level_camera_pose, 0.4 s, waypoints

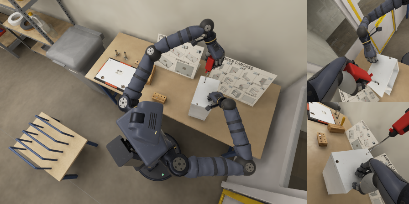R 277 1007 420, 1 100 1, -22 0 98, 20, tips 14 30 125, 20 65 126, 4 65 125, -13 66 122, -28 68 109. L 258 801 588, 0 100 2, -61 -1 79, 35, tips 21 -22 124, 20 -72 125, 4 -70 125, -12 -62 121, -27 -84 110. Base. Camera 1282, -10 91 40, 99 11 0
R569752355501600501478500598020t500500500i500500500m500500500r500500500l500500500 L565700397500600502439499579035t500500500i500500500m500500500r500500500l500500500 B500500500

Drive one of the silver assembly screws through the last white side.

R569757355500600500478500598024t504496501i501500500 L565702397500600502440499580020t499454479i500530489m501517494r499496501
